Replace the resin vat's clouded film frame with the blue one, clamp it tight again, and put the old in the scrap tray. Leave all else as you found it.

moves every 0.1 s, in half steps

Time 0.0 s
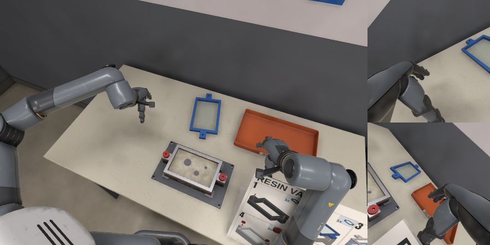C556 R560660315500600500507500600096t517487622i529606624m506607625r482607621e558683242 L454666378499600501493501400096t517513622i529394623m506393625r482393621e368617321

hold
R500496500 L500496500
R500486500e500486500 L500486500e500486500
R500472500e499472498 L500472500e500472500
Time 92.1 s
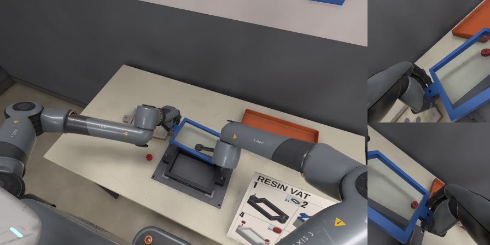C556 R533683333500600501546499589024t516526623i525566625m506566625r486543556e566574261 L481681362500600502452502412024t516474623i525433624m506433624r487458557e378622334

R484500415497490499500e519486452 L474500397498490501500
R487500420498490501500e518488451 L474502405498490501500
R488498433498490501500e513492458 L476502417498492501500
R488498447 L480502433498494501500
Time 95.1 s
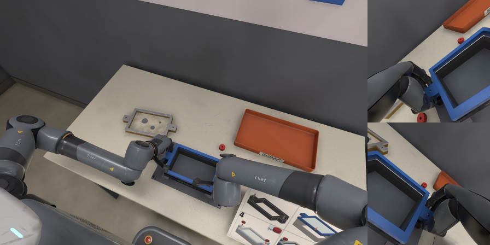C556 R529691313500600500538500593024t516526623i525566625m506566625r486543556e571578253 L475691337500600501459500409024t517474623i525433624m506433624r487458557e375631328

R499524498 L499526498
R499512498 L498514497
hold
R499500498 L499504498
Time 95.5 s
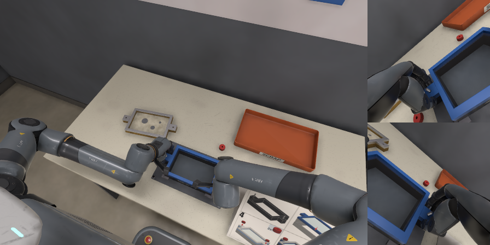C556 R529694312500600500538500593024t516525623i525566625m506566625r486543556e571581255 L475694337500600501459501409024t517474623i525433624m506433624r487458557e375632327

hold
Rt501519495i499489497m500491497 L499502498500498500500t502482495i499509498m500509497
Rt500507499i500496499m500497499 Lt500494499i500503499m500503499
R500500500499498498500t500499500i500501500m500501500 Lt500501500i500499500m500499500
Rt500499500m500501500 L499504498t500501500i500499500m500499500
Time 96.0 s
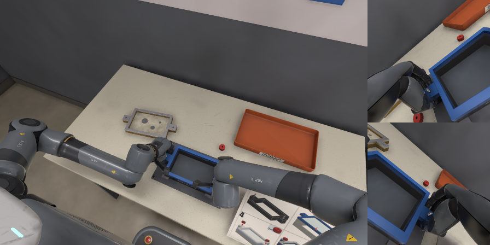C556 R529694313500600500537500593027t516524624i525567625m506567625r486543556e570581255 L475694337500600501460501409026t516475623i525432624m506432624r487458557e375632327

R500500500500502500500t500499500i500502500m500502500 Lt500502500i500498500m500498500
Rt500498500i500502500m500502500 L499502498500502500500t500502500i500498500m500498500
R500496500t500495500i501506500m500506500r500499502 L500496500t500506500i501495500m500495500r500501501
R500472500t501490500i501510500m500510500r500499505 L500470500t500508500i501490500m500491500r500501505
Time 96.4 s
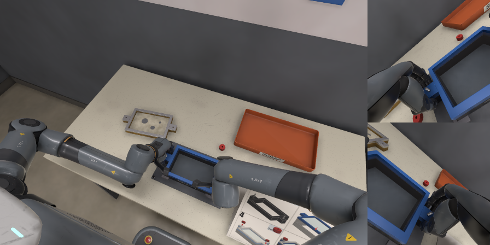C556 R529694313500600500538500592033t516521624i526570625m506570625r487542557e570581255 L475694336500600501459501409032t516478623i526429625m506429625r487458557e375632327

R494450506t501493500i501508500r500499505e497462486 L496446505500498500500i501493500m500493500r500501505e495472512
R473452534500498500500t501497500r500499506e483466519 L473448529500496500500r500501506e473456506
R449466564500496500500r500499505e470484556 L450462558500494500500r500501505e450446496
R432482587498494501500r500499504e457498582 L433482577498494501500
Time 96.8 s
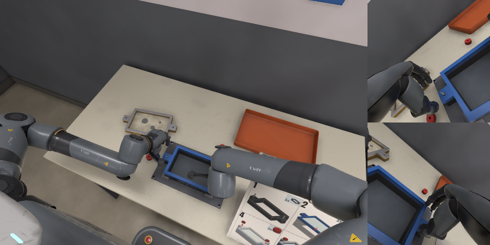C556 R524685319500600501537499593047t517515624i526578625m506578625r487541564e567575259 L470684342500600502461501408046t516484623i526422625m506422625r487460564e369624328

R425494595498494501500 L426494584498494501500r500500502
R426498597500494500500r500500501 L423498583500494500500
R430500595502494499500r500500501 L425500579500494500500r500500501
R433498593503494501500 L427498578500492500500
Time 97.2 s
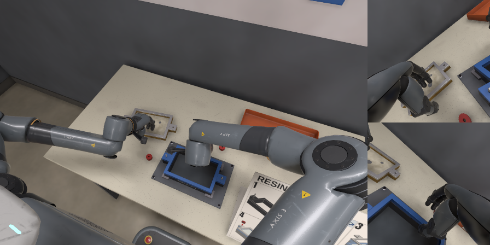C556 R507684340501600499533500595047t517515624i526578625m506578625r487540566e555578277 L453684360499600500465500406046t516485623i526422625m506422625r487460566e357613323

R430498595501494502500 L426496581502492499500
R428498596500494500500 L424498582502494499500e473458481
R426502597502494499500 L422504581500494500500e479464484
R428506596503494501500 L422506581500492500500e487474489
